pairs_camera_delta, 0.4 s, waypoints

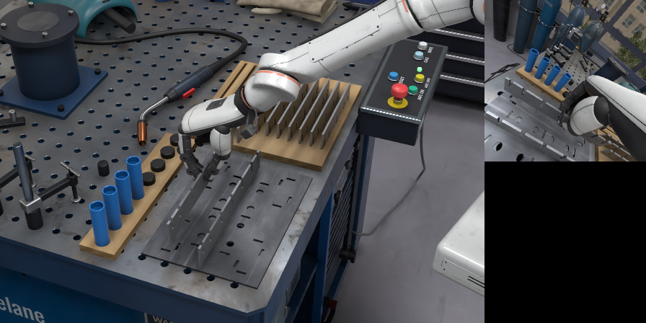R -80 22 1608, -6 78 62, -93 -26 24, 0, tips 21 56 176, 33 76 178, 10 76 178, -14 61 79, -31 59 72. Base. Camera 1129, 0 -77 -63

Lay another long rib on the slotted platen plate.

position x=+1 y=+23 z=+17 rotation rx=-0.4 ry=-0.2 rz=+0.2 thumb thumb_x=+3 thumb_y=+28 thumb_z=-11 index index_x=-3 index_y=-14 index_z=-6 middle middle_x=-2 middle_y=-14 middle_z=-8 ring ring_x=+0 ring_y=+0 ring_z=+0 little little_x=+1 little_y=+0 little_z=+0 | base forward=+0 left=+0 turn_left=+0.0
